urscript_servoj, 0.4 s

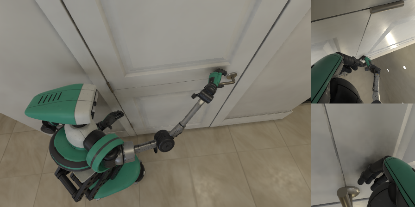R joints 93 34 -18 55 -129 42 117, 861 -433 969, 75 -39 -53, 64 64 42, 50, tips 15 7 124, 21 65 125, 4 77 126, -12 68 122, -27 70 110. L joints -18 33 -45 139 15 34 77, 286 -34 834, 13 -84 52, -97 -22 -11, 96, tips 15 12 123, 21 -106 124, 4 -106 125, -13 -107 122, -28 -104 102. Torso joints 67. Camera 182 -545 1738, 34 36 -87, 64 -77 -7
servoj([1.6191, 0.5972, -0.3188, 0.9589, -2.2485, 0.7381, 2.0380]) # right
rq_move(123) # right
set_thumb([0.015, 0.007, 0.124]) # right
set_index([0.021, 0.065, 0.125]) # right
set_middle([0.004, 0.077, 0.126]) # right
set_ring([-0.012, 0.068, 0.122]) # right
set_little([-0.027, 0.070, 0.110]) # right
servoj([-0.3110, 0.5793, -0.7768, 2.4186, 0.2555, 0.5916, 1.3467]) # left
rq_move(0) # left
set_thumb([0.015, 0.012, 0.123]) # left
set_index([0.021, -0.106, 0.124]) # left
set_middle([0.004, -0.106, 0.125]) # left
set_ring([-0.013, -0.107, 0.122]) # left
set_little([-0.028, -0.104, 0.102]) # left
set_torso([0.067])

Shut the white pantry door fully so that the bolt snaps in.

servoj([1.5249, 0.6370, -0.3029, 1.0442, -2.2593, 0.7280, 2.0758]) # right
rq_move(255) # right
set_thumb([0.015, 0.026, 0.125]) # right
set_index([0.021, 0.068, 0.126]) # right
set_middle([0.004, 0.068, 0.125]) # right
servoj([-0.3063, 0.5786, -0.7808, 2.4156, 0.2549, 0.5901, 1.3491]) # left
